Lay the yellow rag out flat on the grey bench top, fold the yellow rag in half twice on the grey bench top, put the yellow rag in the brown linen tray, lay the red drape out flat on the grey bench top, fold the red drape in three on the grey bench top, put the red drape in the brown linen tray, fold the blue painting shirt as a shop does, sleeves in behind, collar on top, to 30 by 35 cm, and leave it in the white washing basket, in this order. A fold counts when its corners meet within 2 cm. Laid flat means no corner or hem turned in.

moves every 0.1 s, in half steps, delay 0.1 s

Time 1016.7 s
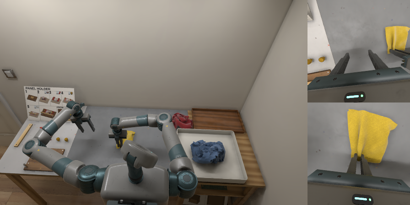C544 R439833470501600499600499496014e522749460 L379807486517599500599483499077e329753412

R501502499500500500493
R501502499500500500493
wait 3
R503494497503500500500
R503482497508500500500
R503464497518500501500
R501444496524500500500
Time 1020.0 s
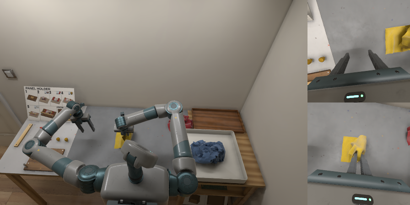C544 R454801475502593537600500496014e535721460 L379807486517599500599483499077e329753411

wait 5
R497500497503500500500
R491504498506500500500
R486510495508500500500
R480514492511500499500
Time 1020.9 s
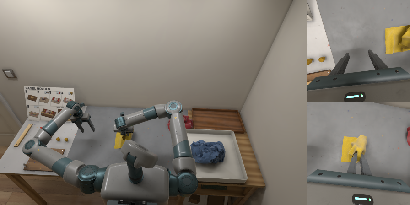C544 R453802475502592538600500496014e533721460 L379807486517599500599483499077e329753411

R474518493513500501500
R471520493513500501500
R471522493511500499500
R474524490508500500500
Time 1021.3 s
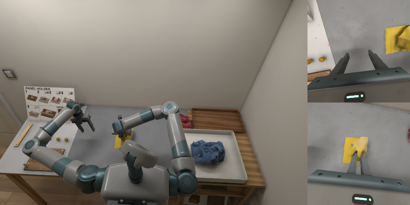C544 R448805474502590544600500495014e527722460 L379807486517599500599483499077e329753411

R475526488
R477528487
R477528490
R477530490
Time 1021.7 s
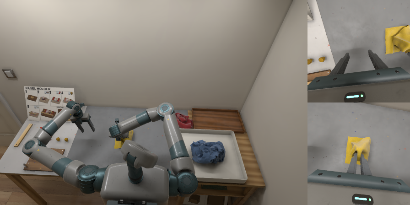C544 R444810473502588547600500495014e521726459 L379807486517599500599483499077e329753411

R478530491
R480530490
R480530490
R483530490
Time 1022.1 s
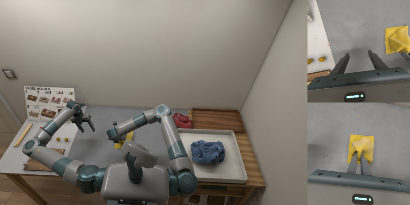C544 R440815472502588547600500495014e517729459 L379807486517599500599483499077e329753412

R485524492
R491518495
hold
hold
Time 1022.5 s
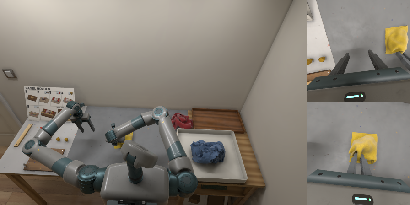C544 R438819471502588547600500495014e515732458 L379807486517599500599483499077e329753412

hold
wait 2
L504498498500500500460
L510500498497500494460
L523504499495500487466
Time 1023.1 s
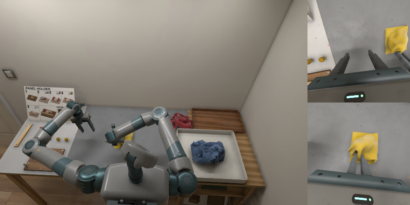C544 R438820471502588547600500495014e514732458 L379807486517598499598483499054e329754412

L541508497490500478500
L556514494490502469500
L566518493487502464500
L569524495487502461500
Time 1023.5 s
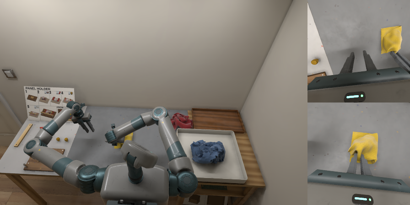C544 R438820471502588547600500495014e514732458 L385809486529595494596470499036e330756413

L571526497487502461500
L573530496488502460500
L575534498487502461500
L576536496488502462500
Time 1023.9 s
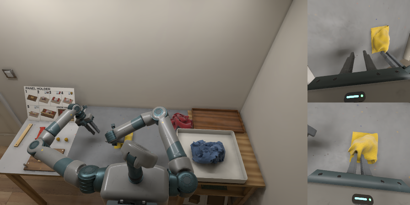C544 R438820471502588547600500495014e514732458 L395814485547587488588453501036e332761415

L576536494490502464500
L575536489491502465500
R501498496 L570536485493502466500
L566534484493502469500
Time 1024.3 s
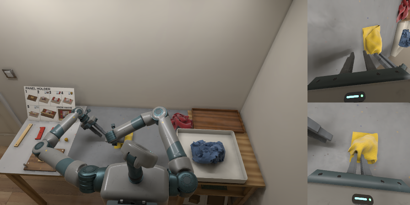C544 R438820471502588547600500495014e514732458 L409821484565573481575434504036e336770417

L553530486495500476500
R501498499 L539522487496500483500
L524512492
hold
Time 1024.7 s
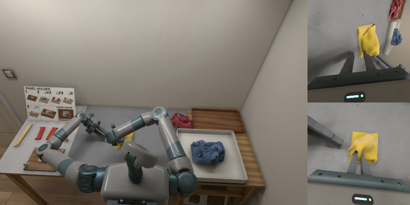C544 R438820471502588547600500495014e514732458 L417826482574563478566425506036e338776417

hold
hold
R506492500
R509486502
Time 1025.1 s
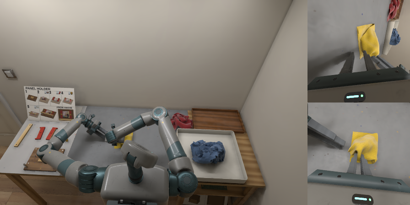C544 R438820471502588547600500495014e514732458 L418826482575562478565424506036e338776417

R513476504
R517468505 L503498497
R523462505
R526460504
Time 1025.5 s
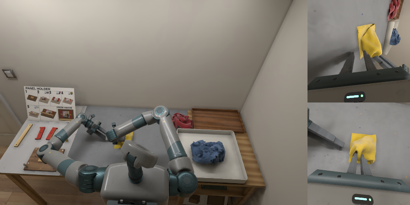C544 R440815472502588547600500495014e517729459 L418826482575562478565424506036e338776417

R529462504
R529464504
R530466503
R530468503
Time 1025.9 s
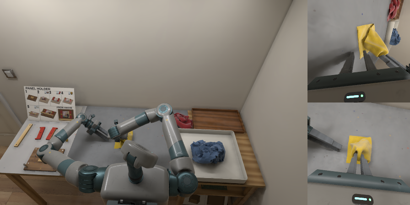C544 R444810473502588547600500495014e522725459 L418826482575562478565424506036e338776417

R531468501
R533468500499500499500
R535468500497500500500
R535470500494500500500
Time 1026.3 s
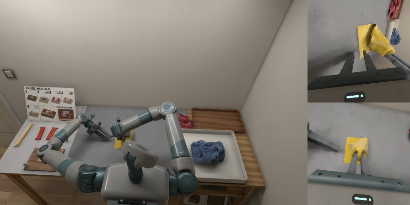C544 R449805473502588547600500496014e526722459 L418826482575562478565424506036e338776417

R531476499
R523484499
hold
R507496498
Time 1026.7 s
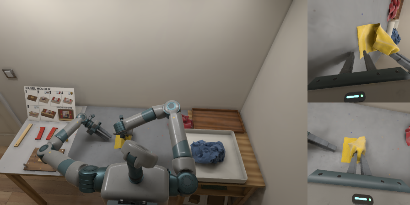C544 R453802473502590544600500496014e532720460 L418826482575562478565424506036e338776417

hold
hold
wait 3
L505494488501500499464
L512492478
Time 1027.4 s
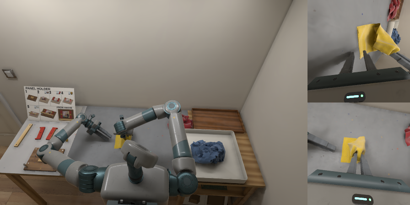C544 R453802473502590544600500495014e532719460 L418826482575562478565424506022e338776417

L519486464503498494500
L529480453504496493500
L537478447504496493500
L543478447504498493500
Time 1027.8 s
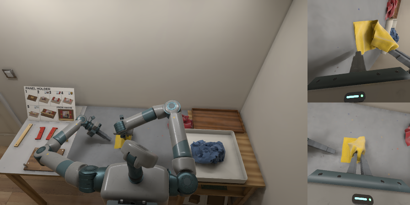C544 R453802473502590544600500495014e532719460 L421824477577561480563422506000e335775413

L552484455502498491500
L559490465501498490500
L563496476
L566496484498500493500
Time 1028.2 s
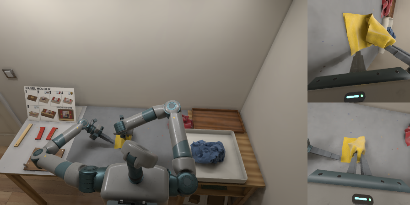C544 R453802473502590544600500495014e532719460 L430822470580557482559419505000e333776409

L567496488500500494500e518514522
L570494491
L569494492
L570494494501500499500
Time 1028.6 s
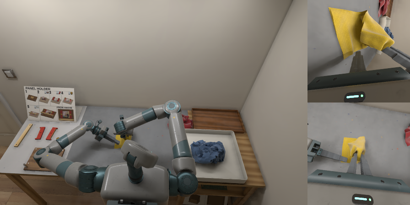C544 R453802473502590544600500495014e532719460 L441822468581555482557418506000e336778412

L569494492
L566494495
L554494495
L539496495
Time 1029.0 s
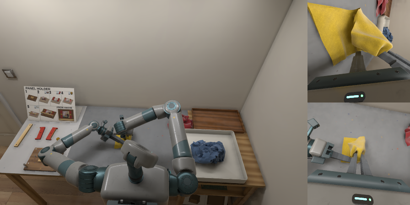C544 R453802473502590544600500495014e532719460 L450821468582555482556418505000e339780416

hold
L511498497
hold
hold
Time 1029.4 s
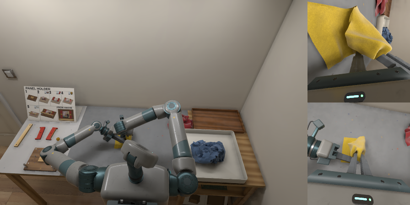C544 R453802473502590544600500495014e532719460 L454821467582555482556418505000e341781418

hold
L502498504
R503498497 L502498510
L501498520
L500498530
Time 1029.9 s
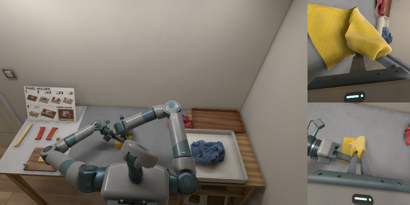C544 R453802473502590544600500495014e532719460 L454821469582555482556418505000e341781419

L500498535
R500500497 L499498537
R497500497499498499500 L499498537500500500500
R496502496 L497498536
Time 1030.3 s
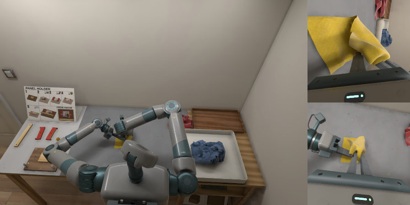C544 R453802473502590544600500496014e532719460 L454821475582555482556417505000e344782422

R496502496 L496498537
R496504496 L495500538
R493510493 L490500537
R488516492 L489502536
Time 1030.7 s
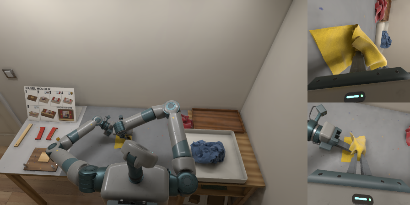C544 R452803473502590544600499496014e531720460 L453821480582554482556417505000e346782424

R484522491 L485504532
R478524491 L484504529
R477526490 L483504528
R478528488 L482506529
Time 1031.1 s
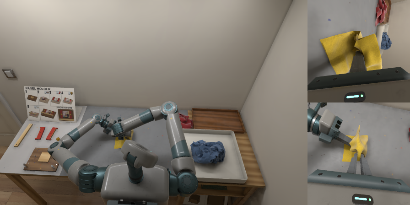C544 R449807472502590544600499496014e527723460 L450822486582554482556417505000e349783427

R478530488500500503500 L480506528
R478530488499500501500 L480508528
R480530490496500502500 L479506527
R481530491494500500500 L477506525
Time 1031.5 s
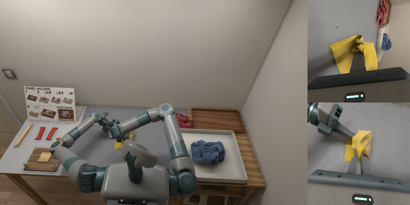C544 R445812470502590543600500496014e523727460 L446824492582554482556417505000e351783429

R481532491493500502500 L474506522
R481532491492500500500 L476506521
R484524494493500502500 L480506517
R488518495494500500500 L485504511
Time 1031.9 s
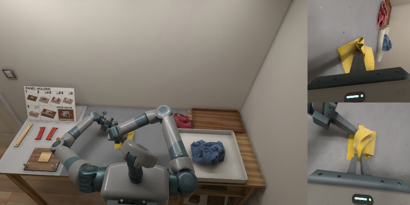C544 R442817469502592539600500496014e521730460 L443825495582554482556417505000e352783430

R494510495 L492502506
R498504496
hold
hold
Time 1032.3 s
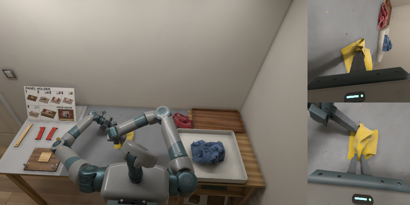C544 R441819469502593538600500496014e519732460 L441826496582554482556417505000e352783431

hold
R501498499499500501500 L499498499
R501500496496500502500 L496498502
R500504494493500502500 L490500505
R500506494492500500500 L486502509
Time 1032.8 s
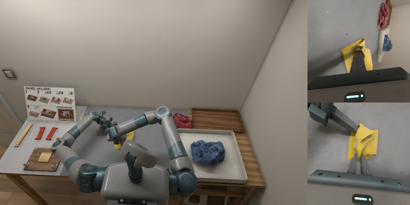C544 R441819469502593537600500496014e520732460 L441826497582555482556417505000e352783431

R498508496492500500500 L484504512
R498510496489500501500 L484502512
R498510496489500501500 L484502512
R500510494489500501500 L482500511
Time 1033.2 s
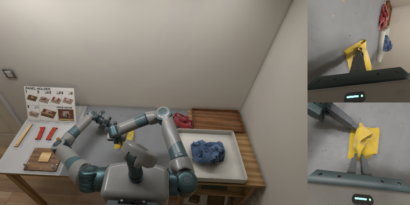C544 R440821468501595532600500496014e520734460 L438826498582554482556417505000e353783431

R500508494489500501500 L482500511
R503510494490500502500 L482498511
R503510494490500502500 L484498512
R503512494489500501500 L484500512
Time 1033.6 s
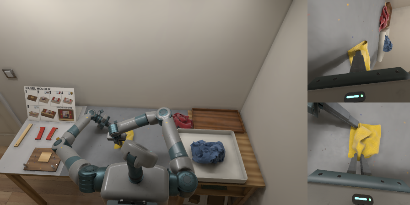C544 R440823468501597526600500496014e521736460 L435827501582554482556417505000e353782432

R501512496489500501500 L484500512
R501514496489500501500 L482502511
R503510497492500500500 L485500508
R501506499494500500500 L490500505
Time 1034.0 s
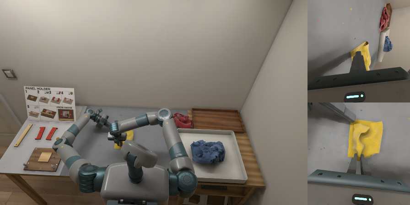C544 R440825467501598520600500496014e522739461 L432827503582554482556417505000e354782433

R501502499
L500498500
hold
hold
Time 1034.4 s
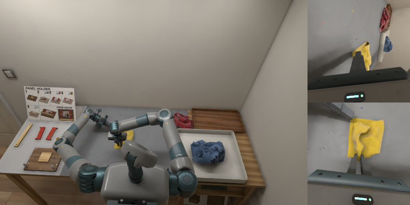C544 R440826467501599517600500496014e522740461 L430828504582555482556417505000e355782434

hold
R504500498497500500500 L499494499499500504500
R504502498497498500500 L496490499500500508500
R506504500494496500500 L493484502502502515500
R506504500492496500500 L490478505501502523500
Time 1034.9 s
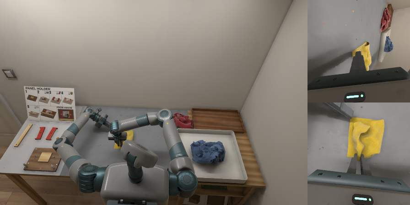C544 R440827467501599515600500497014e523741461 L430827504580558482559420505000e354780434

R506506500489494501500 L487472505503502530500
R504510498486494501500 L485468505502502534500
R506512497489494501500 L489474503503502538500
R503510497489494501500 L493480502502502540500
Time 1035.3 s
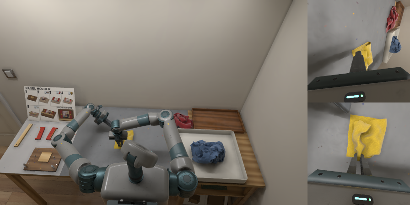C544 R441828468500600509600500499014e524743461 L428823505570569481571429504000e354775436

R504508498492494500500 L500488497501502541500
R504506498492496500500 L504492496499500540500
R506506500493496499500 L508496494498496541500
R506506500493496499500 L511498491498494541500
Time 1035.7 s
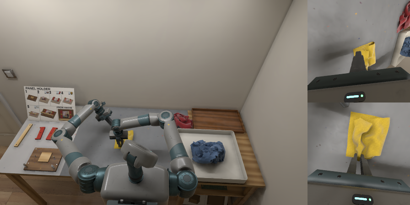C544 R441830468500600504600500502014e525745461 L427821505551584481586449504000e356767441

R504504498494498500500 L515498489496492540500
R504504498496498502500 L519498488496490540500
R504502496496498502500 L523498486496488537500
R504502496 L525500485497488536500
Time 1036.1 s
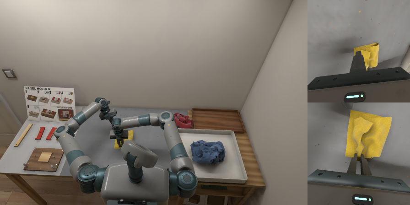C544 R442831468500600501600500504014e525747461 L430821504532593482595469509000e360762446

L522500485499490528500
L516498488498492520500
hold
hold
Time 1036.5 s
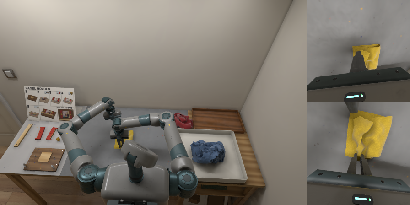C544 R442831467500600500600500504014e525747461 L433822502520596482597482514000e364760449

hold
hold
R504490498 L493494499503504497540
R504478498503500500500 L484490499505510491500
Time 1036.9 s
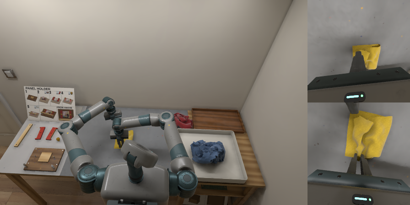C544 R442831467500600500600500504014e525747461 L433822502520596482597483515000e364760449

R506462500506502500500 L469484496508520483500
R508448500508502500500 L457480494510526477500
R508440500511502499500 L451478491511530473500
R508436500511502499500 L450478490513532471500
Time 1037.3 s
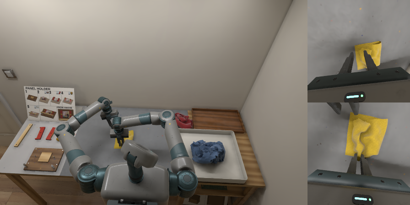C544 R443824468500600504600500503014e527742461 L426819501529594484596471501040e357760444

R510438501508502500500 L454478488516532471500
R511438499508502500500 L457478485516532471500
R513438498 L461480481518530471500
R514438496506502500500 L465482479518530471500
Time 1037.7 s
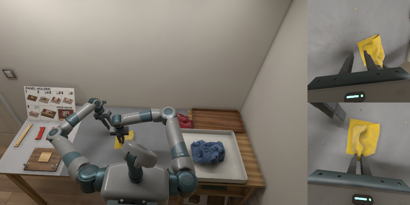C544 R444814468500600509600500502014e528734461 L419816500541590485588457481040e349762436

R517438499506502500500 L468484473518530471500
R520438499506502500500 L469486472521530471500
R523440499506502500500 L467486468521528471500
R524442497506500500500 L467484465524528471500
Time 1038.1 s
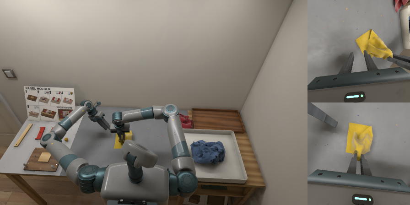C544 R447804468500599512600500501014e531727461 L413814495553584487575446462040e341763427

R525444496506500500500 L469484463524526471500
R527442497 L471486463526526472500
R528442499503502500500 L474488463526526472500
R528442501503502500500 L476488462526526472500
